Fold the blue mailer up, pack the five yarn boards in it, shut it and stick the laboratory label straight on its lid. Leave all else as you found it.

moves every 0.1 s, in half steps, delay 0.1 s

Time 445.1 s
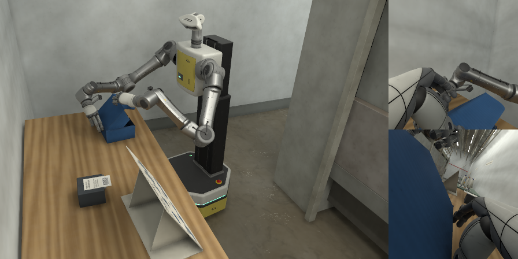C530 R374737657535591475532464412079t511504634i525599636m507599636r489543572e394710762 L410697665470564570593537506054t513484634i525414635m506414635r488414632e523720618

Rt500499500i500499500 L504510505
L507510504
L507510504
L504510505t500502499
L504510505
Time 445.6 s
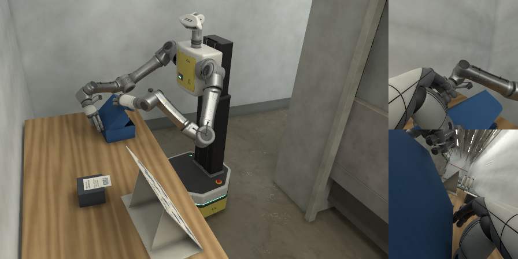C530 R374737657535591475532464412079t511503634i525599635m507599636r489543572e394710762 L410700666470564570593537506053t513483634i525414635m506414635r488414632e524721619

Ri501499500 L504510505
L504510505
L502510504
L503512502t500502501
L502512501
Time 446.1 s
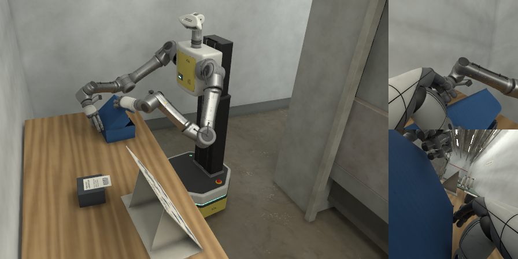C530 R374737657535591475532464412079t511503634i526598635m507599636r489543572e394710762 L411703666470564570593537506054t513484633i525414635m506414635r488414632e526723621

L501510503
L501510503
L501512503
Rt500499501 L500512500
L500512500t500499500
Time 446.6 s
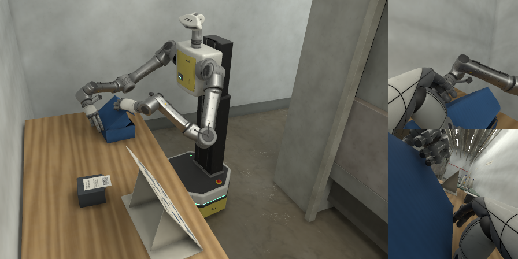C530 R374737657535591475532464412079t511503634i526598635m507599636r489543572e394710762 L411706666470564570593537506055t513486634i525414635m506414635r488414632e527724621

L499512502
Rt500498500 L499510502
Rt500504500i500497500m500497500r500500499 L499510502
Rt500509500i500495500m500495499r500500497 L499510502
Rt500512500i500493500m500494499 L496510499
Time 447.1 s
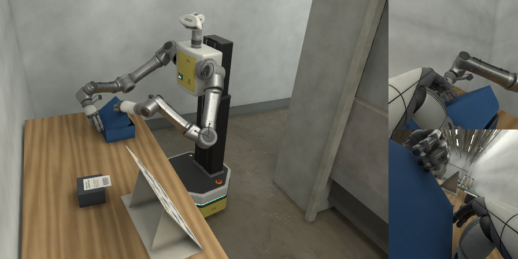C530 R374737657535591475532464412079t511503635i526598635m507598636r489543571e394710762 L411709666470564570593536506055t513485634i525414635m506414635r488414632e528725622

Rt500509500i500496501r500500497 L494510498t500499500
Rt499504499i500499500m500500501r500500497 L495510497
Rt499499499i500501500m500502500r500500497 L495510497
Rt499496500i500502500m500503501r500500497 Lt500498500
Rt499495500m500503500r500501498 Lr501500499
